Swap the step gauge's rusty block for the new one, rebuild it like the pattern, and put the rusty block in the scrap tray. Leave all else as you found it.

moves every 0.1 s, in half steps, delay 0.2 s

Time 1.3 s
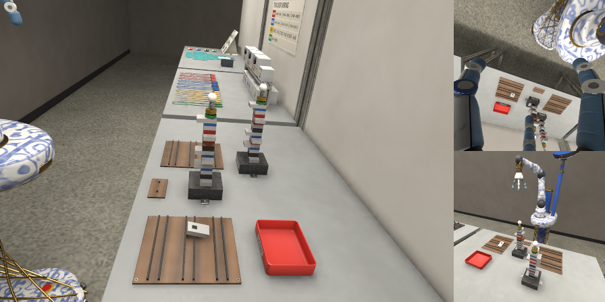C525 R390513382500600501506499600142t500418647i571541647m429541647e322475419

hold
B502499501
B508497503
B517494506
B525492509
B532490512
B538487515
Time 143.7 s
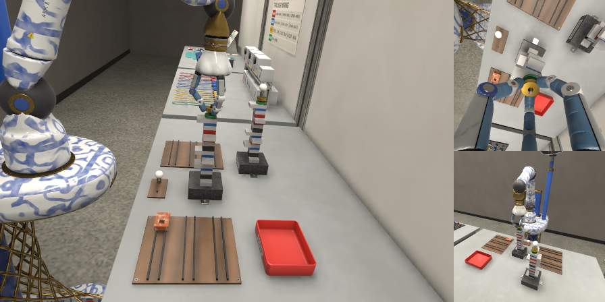C525 R494561443499600500597501476023t500482646i518510646m483510647e418477426

R501502502500622500500
R501502502500622500500
R500502500500622500500
R500500500500622500500e501502518
R500500500500624500500
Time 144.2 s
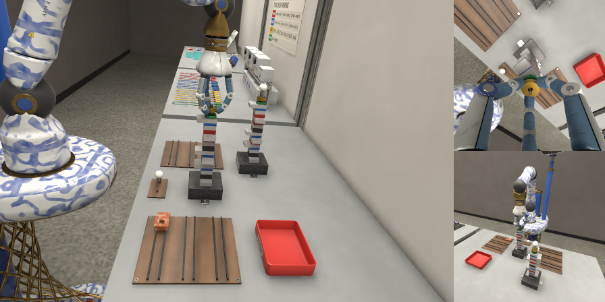C525 R494561443499600500511500401023t500482646i518510646m483510647e417477428

R502502499500622500500t500514493i477491488m522489488
R502502499500616500500
R502502499500604500500
R500502500500566500500
R500500500500526500500
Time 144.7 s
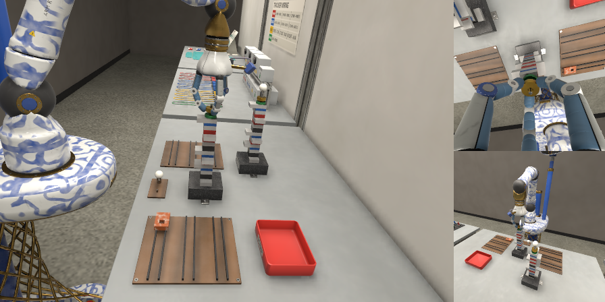C525 R495561443499600500419500441023t500482646i518510646m483510647e417478432

hold
hold
R499500498t500510495i482493491m517492491
R498498496500492500500t500504499i494498498m506497498
R498498496500454500500t500499500i501500500m499500500
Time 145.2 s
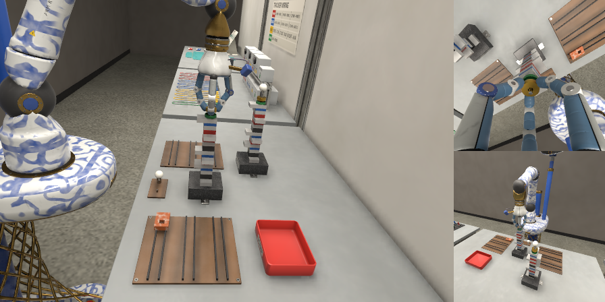C525 R495561443499600500413500451023t500482646i518510646m483510647e417478432

R498500496500410500500i501501500m499501500
R499500498500386500500t500499499i502501500
R499500498500380500500t500499499i502501500m499502499
R499498498500378500500t500496499i505503500m495503499
R500498500500378500500t500493500i505503500m494504500
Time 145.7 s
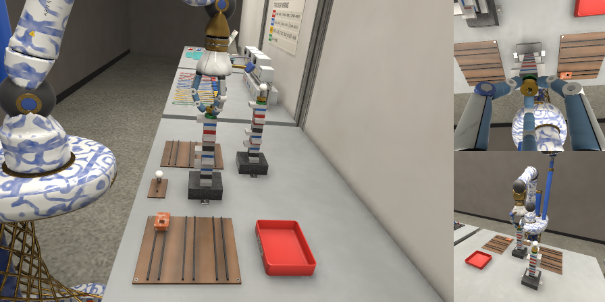C525 R495561443499600500482500402029t500478646i520512647m480511647e417478430

R500500500500378500500t500492500i504502500m496503500
R500500500500380500500t500496500
R500500500501380502500
R500500500501378502500t500501500
R500500500500378500500
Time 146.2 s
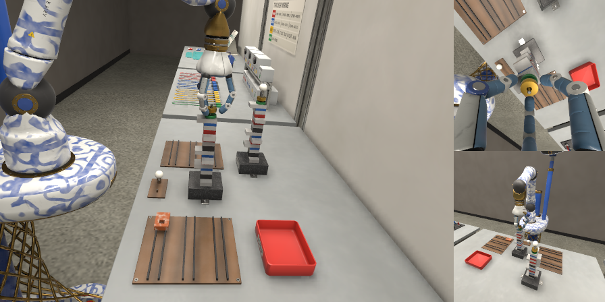C525 R495561443499600500580501440042t500470646i525514647m476514646e418477428

R500500500500380500500
R498500501501380502500
R501500502501378502500
R500500500500378500500
R500500500500380500500
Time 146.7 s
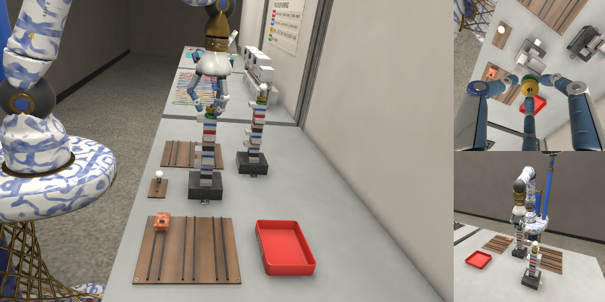C525 R495561443499600500589501545041t500471646i525514647m476514646e418477425

R500498500500380500500
R500500500500378500500
R500500500500378500500
R500500500501378502500
R500500500501380502500
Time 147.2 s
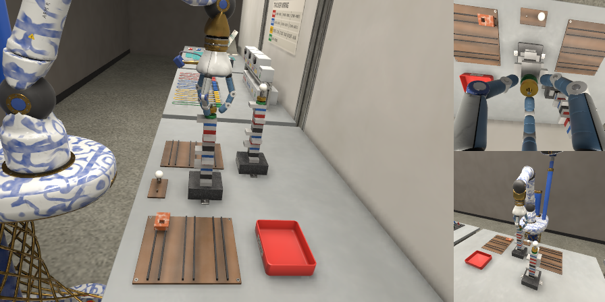C525 R495561443499600500500500600041t500471646i525514647m476514646e419477423

R500500500500380500500
R500500500500378500500
R500498500500378500500
R500500500500384500500
R500500500500396500500
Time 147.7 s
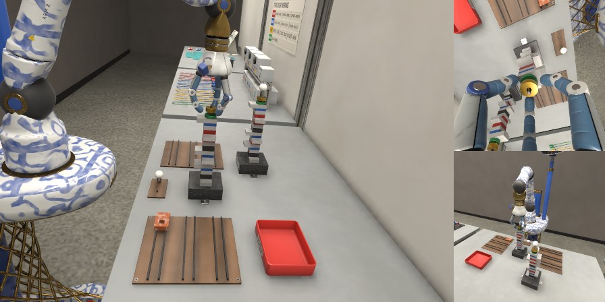C525 R495561443499600500416499554041t500471646i525514647m476514646e420478421

R500500500500436500500
R500498500500476500500
hold
hold
R499500498502500499500t500502500i498499500m502499500
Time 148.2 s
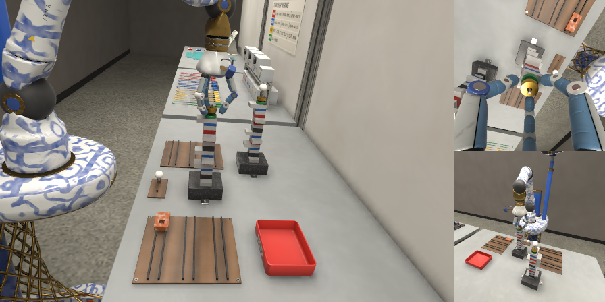C525 R495561443499600499400499507041t500471646i525514647m476514646e420478420

R498498496t500507500i493496500m507496500
R499498498502500499500t500511500i490494500m510494500
R500498500502508499500t500511501i489494500m510494500
R500500500500548500500t500500499i498499499m502499499
R497500499500590500500t500504497i492495495m508495495
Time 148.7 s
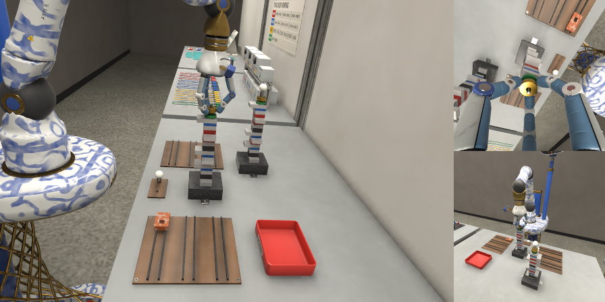C525 R495561443500600501400500509026t500479647i518510648m482511647e419477420

R500502500501612502500t500511493i486492490m514490490
R500500500501620502500t500516492i482490489m518488488
R502500499500622500500t500515493i484492491m516487490
R501498497500622500500m515486490
R501498497501622502500
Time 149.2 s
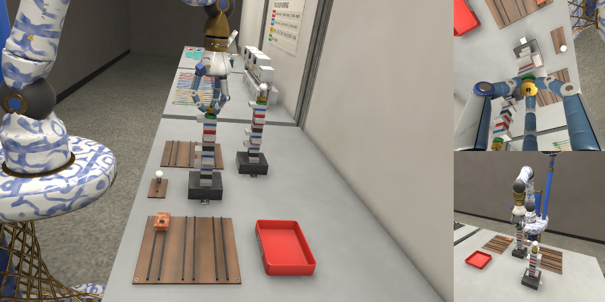C525 R494561443500600501461499592023t500479645i516508645m484512645e419477422

R501498497501622502500m515485490
R501498497500622500500t500513494i484492491
R499498498500622500500
R500498496501620502500i483493491m514484490
R500498496501620502500
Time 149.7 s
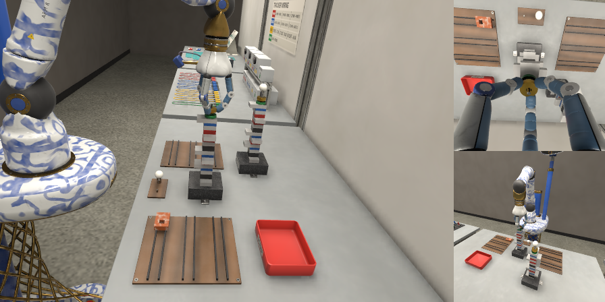C525 R495561443500600501565499576023t500480645i516509645m484512646e418477424

R498498496500622500500
R498498496500622500500m514483490
R498498496501622502500
R498498496501622502500
R498498496500622500500
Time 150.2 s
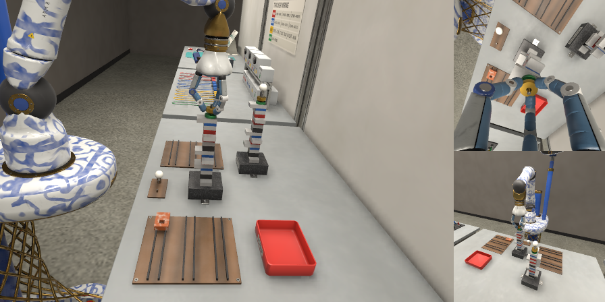C525 R495561443500600501597501475023t500479645i516509645m484511646e418477425

R495498496500622500500
R496498497501622502500m513483490
R496498497501622502500
R496498497500622500500
R495498498500622500500e494500515
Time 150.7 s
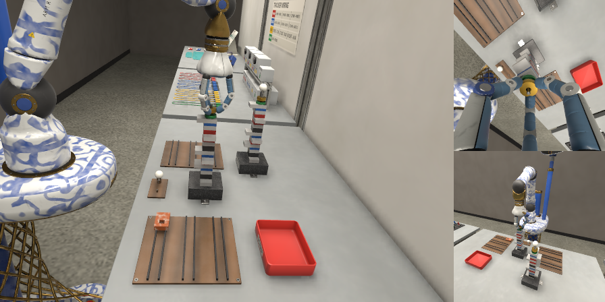C525 R495561442500600501531501405023t500479646i516509645m484510646e418477427

R496498500501622502500t500515493i485493492
R496498500501620502500
R498498501500616500500
R498498501500604500500
R498498501500566500500
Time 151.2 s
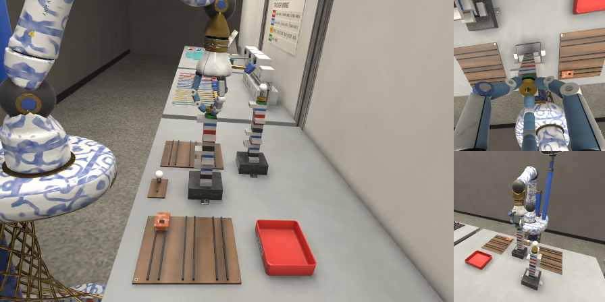C525 R495561442500600501424501436023t500479646i515509645m483510646e417477430

Rm514483490
hold
R501498502500500500500t500511495i492497497m508486493
Rt500512495i492497496m509486493
Rt500510496i493497497m509491495
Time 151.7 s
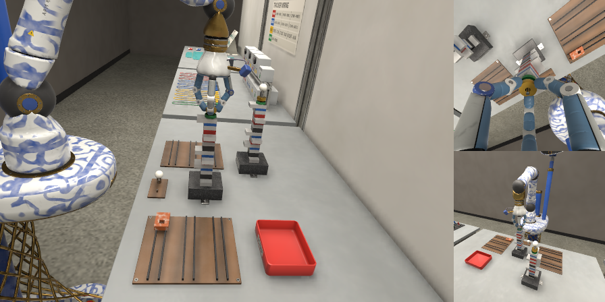C525 R495561442500600501412500452024t500478646i515509645m482509646e417477431

R501498502498500501500t500503499i497498499m504497499
R501498502498492501500t500499500i500499500m501501500
R501498502498454501500t500499500i501499500m500501500
R500500500500410500500t500498500i501500499m499501499
R500500500500386500500t500497500i502499499m498501499
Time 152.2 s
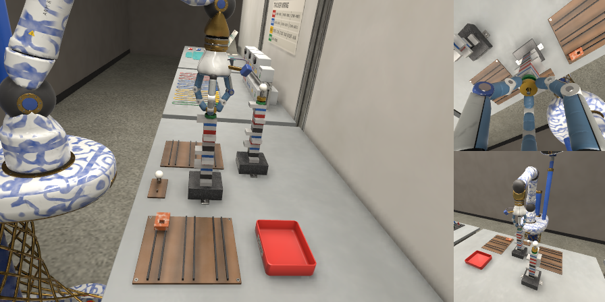C525 R495561442499600500425499434027t500477646i517511646m481510646e417478431

R500500500500380500500t500496500i503500499m497502500
R500500500500380500500t500498500m497502500
R500500500500378500500
R500498500500378500500i503502500m498502500
R500498500501378502500t500499501i503503501
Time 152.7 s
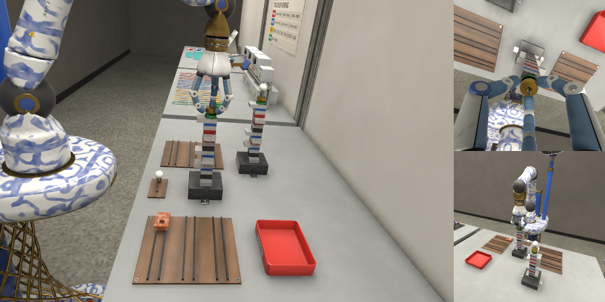C525 R495561443500600500514500401034t500474646i520511645m478512646e417477429

R500500500501378502500t500498500i503502501
R500500500500380500500t500498500i502502501m499501500
R499500498500380500500t500499500
R499500498500378500500i501501500
R500500500500378500500
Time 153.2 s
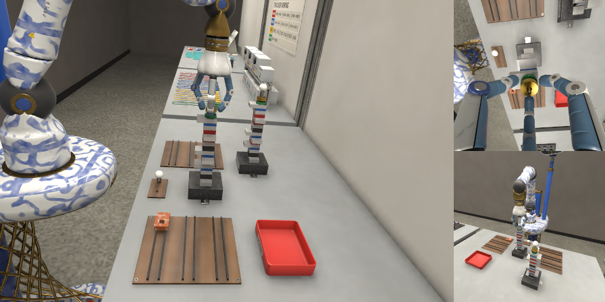C525 R495561442499600500598501479040t500472646i524514646m476514646e418477426

R500500500500378500500i501500500
R500500500500378500500
R500500500500380500500
R500500500500380500500
R500500500498378501500
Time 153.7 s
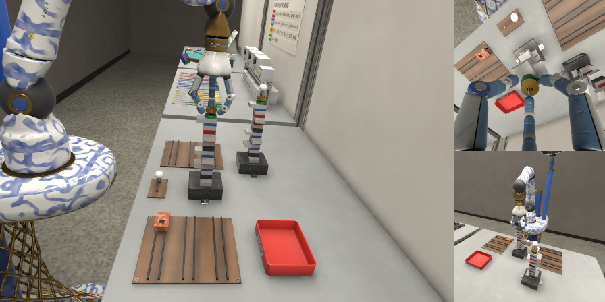C525 R495561443500600500562500578040t500472646i524514646m476514646e418477424

R500500500498378501500
R500500500500378500500
R500500500500378500500
R500500500500378500500
R500500500500380500500
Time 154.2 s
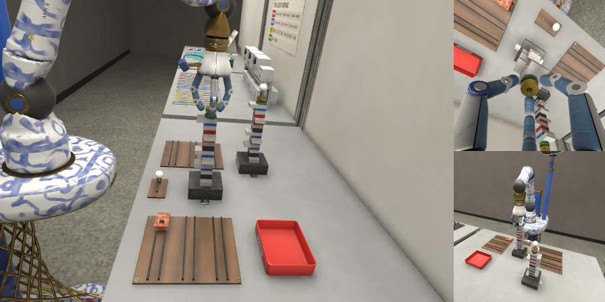C525 R495561443499600500467500595040t500472646i524514646m476514646e419477422

R499498498500380500500
R499498498500384500500
R500500500500396500500
R500500500500434500500
hold
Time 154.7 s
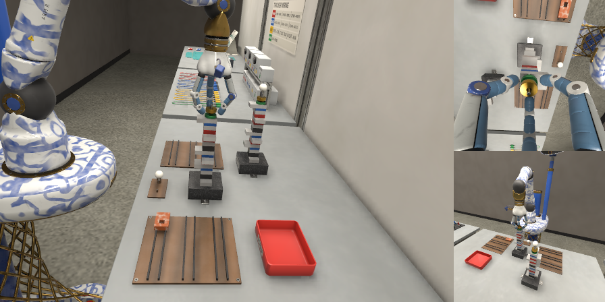C525 R495561443499600500401499512040t500472646i524514646m476514646e420477420

R500498500500496500500
R500500500
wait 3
R498498501t500505500i496498500m504498500
Rt500511500i491495500m509495500
Rt500512500i490494500m509495500
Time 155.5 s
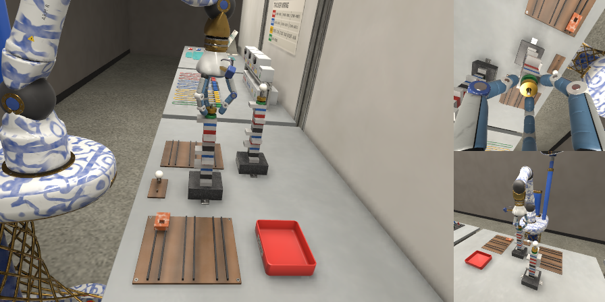C525 R494561443499600500400499507039t500473646i524514646m476514646e420477420

R500498500500508500500t500507500i493496500m507496500
R500500500500546500500t500503498i497498498m503498498
R498500501500590500500t500509494i490494493m510493493
R498500501500614500500t500515491i483490488m517489488
R499500498500620500500i483491490m515490490
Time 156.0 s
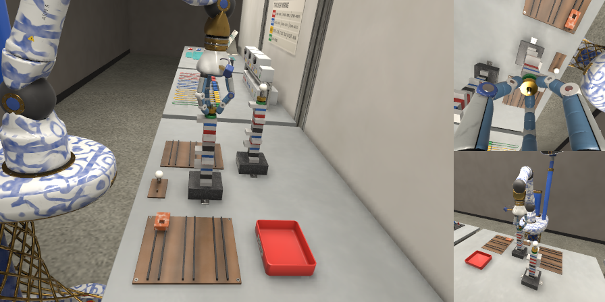C525 R494561443499600500408499539025t500478647i518510646m483511646e419477420

R499498498500622500500m514490491
R499498498500622500500i485491491
R499498498500622500500
R499496498500620500500
R499496498500620500500
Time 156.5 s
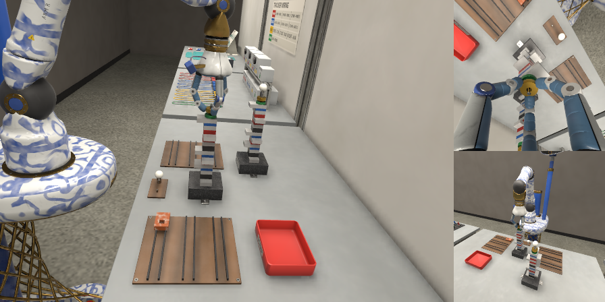C525 R495561443499600500493500600023t500480646i516510645m483510645e419477422

R499498498500622500500
R499498498502622499500
R499496498502622499500
R497496499500622500500
R497496499500622500500
